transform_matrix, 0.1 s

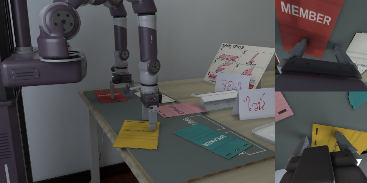R 373 -140 25, 1 -1 -100, -12 -99 1, 94. L 371 246 25, -1 0 -100, 100 6 -1, 94. Base. Camera 29 -977 400, 32 91 -27, 94 -33 0
right matrix: 0.993 -0.116 0.007 0.373 -0.116 -0.993 -0.007 -0.140 0.008 0.006 -1.000 0.025; gripper: 0.094
left matrix: -0.060 0.998 -0.012 0.371 0.998 0.060 -0.005 0.246 -0.004 -0.012 -1.000 0.025; gripper: 0.094
base: 0.000 0.000 0.000

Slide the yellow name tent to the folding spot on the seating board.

right matrix: 0.993 -0.116 0.008 0.373 -0.116 -0.993 -0.006 -0.139 0.008 0.005 -1.000 0.034
left matrix: -0.077 0.997 -0.004 0.374 0.997 0.077 -0.005 0.245 -0.005 -0.005 -1.000 0.037
